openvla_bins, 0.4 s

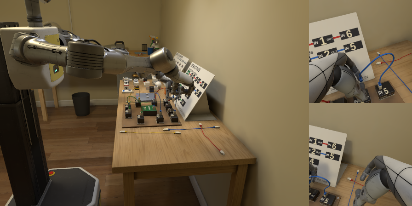R 130 -42 1041, -4 72 69, 100 2 4, 13, tips 16 31 122, 18 72 124, 7 47 80, -11 44 71. L 107 -19 1244, 4 100 -3, -98 3 -18, 0, tips 18 -39 122, 19 -62 124, 7 -48 68, -11 -46 60. Base. Camera 1285, 1 -94 -35

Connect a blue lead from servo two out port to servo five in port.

129 128 120 129 128 128 32 128 128 128 128 128 128 128 128 128 128 128 128 128 155 138 128 128 128 0 128 128 128 128 128 128 128 128 128 128 128 128 128 128 128
